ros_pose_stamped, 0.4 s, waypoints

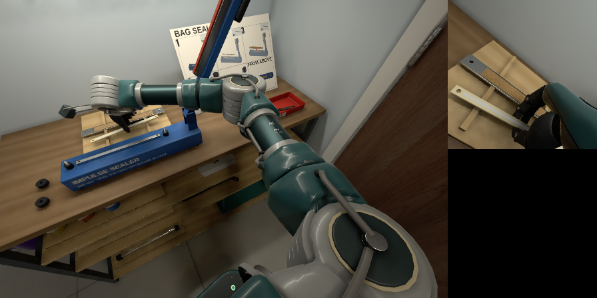R 697 -71 38, 5 -1 -100, 99 -16 5, 10, tips 15 34 124, 24 58 126, 7 60 125, -10 40 59, -21 39 53. Base. Camera 115 -50 477, 51 -40 -77, -62 -79 0
pose: {position: {x: 0.6970, y: -0.0714, z: 0.0377}, orientation: {x: 0.762, y: 0.647, z: 0.014, w: 0.019}}
gripper: {position: 0.0096}
thumb: {thumb_x: 0.0151, thumb_y: 0.0343, thumb_z: 0.1241}
index: {index_x: 0.0243, index_y: 0.0582, index_z: 0.1258}
middle: {middle_x: 0.0066, middle_y: 0.0597, middle_z: 0.1246}
ring: {ring_x: -0.0097, ring_y: 0.0399, ring_z: 0.0586}
little: {little_x: -0.0212, little_y: 0.0394, little_z: 0.0531}
base: {forward: 0.0000, left: 0.0000, turn_left: 0.000}

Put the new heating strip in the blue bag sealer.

pose: {position: {x: 0.6970, y: -0.0714, z: 0.0494}, orientation: {x: 0.762, y: 0.647, z: 0.014, w: 0.019}}
gripper: {position: 0.0000}
thumb: {thumb_x: 0.0162, thumb_y: 0.0460, thumb_z: 0.1202}
index: {index_x: 0.0229, index_y: 0.0516, index_z: 0.1238}
middle: {middle_x: 0.0055, middle_y: 0.0558, middle_z: 0.1230}
ring: {ring_x: -0.0097, ring_y: 0.0408, ring_z: 0.0571}
little: {little_x: -0.0212, little_y: 0.0407, little_z: 0.0514}
base: {forward: 0.0000, left: -0.0001, turn_left: 0.000}
